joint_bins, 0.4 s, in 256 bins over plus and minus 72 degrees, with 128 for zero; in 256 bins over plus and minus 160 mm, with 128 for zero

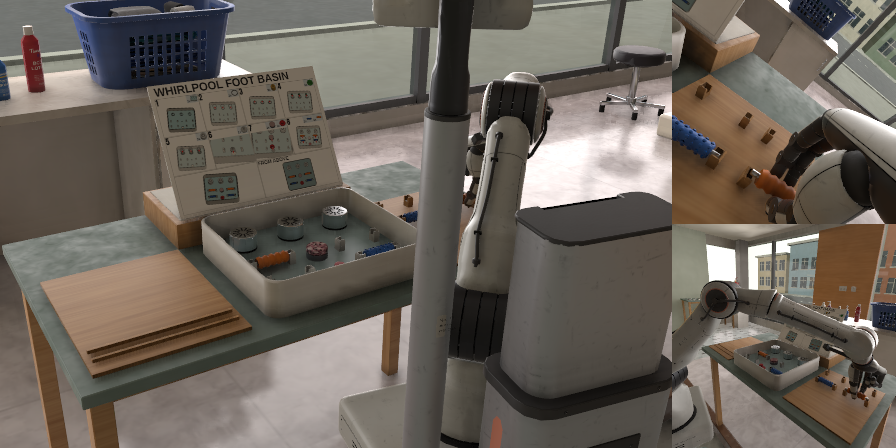R joints 38 34 76 24 57 -85, 693 -342 39, 4 1 -100, 98 19 4, 21, tips 22 46 176, 34 88 177, 9 88 177, -14 57 87, -30 57 78. Torso joints 347. Base. Camera -795 582 754, 84 -34 -42, -36 -93 2

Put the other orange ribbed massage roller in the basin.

128 127 125 125 132 130 12 128 128 128 128 128 128 128 128 128 128 129 124 127 129 124 128 128 128 128
